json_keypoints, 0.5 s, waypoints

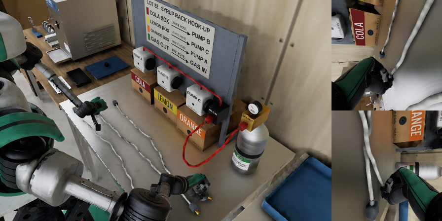R 501 -365 17, 33 -58 -74, 87 50 0, 6, tips 15 31 124, 16 61 125, 7 44 70, -10 40 62, -21 40 55. L 389 342 18, -6 66 -75, -100 -9 0, 6, tips 15 -31 124, 15 -61 125, 7 -44 69, -10 -40 62, -21 -39 56. Base. Camera 67 -695 944, 45 59 -67, 79 -61 -1
{"right": {"points": [461.6, -295.2, 106.2, 489.9, -371.3, 16.8, 512.7, -358.3, 16.8], "thumb": [14.9, 31.2, 123.6], "index": [15.9, 61.0, 125.1], "middle": [6.6, 43.9, 69.6], "ring": [-9.9, 40.1, 61.5], "little": [-20.9, 39.7, 55.4]}, "left": {"points": [395.3, 262.5, 107.6, 375.5, 341.0, 18.0, 401.5, 343.3, 18.1], "thumb": [15.3, -31.3, 123.7], "index": [15.4, -61.1, 125.2], "middle": [6.6, -43.6, 69.4], "ring": [-9.7, -40.2, 61.6], "little": [-20.8, -39.1, 55.9]}, "base": [0.0, 0.0, 0.000]}

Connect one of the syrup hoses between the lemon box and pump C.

{"right": {"points": [434.7, -292.7, 127.5, 465.6, -367.2, 38.2, 483.0, -357.3, 38.2], "thumb": [20.1, 70.3, 103.1], "index": [23.6, 21.5, 101.9], "middle": [6.7, 43.9, 64.7], "ring": [-9.9, 41.0, 56.9], "little": [-21.2, 40.5, 52.3]}, "left": {"points": [399.2, 257.9, 131.5, 388.3, 337.8, 42.0, 408.3, 338.0, 42.0], "thumb": [21.0, -71.0, 102.3], "index": [24.4, -21.2, 102.0], "middle": [6.7, -43.8, 63.6], "ring": [-9.7, -41.1, 57.6], "little": [-21.0, -40.2, 51.8]}}
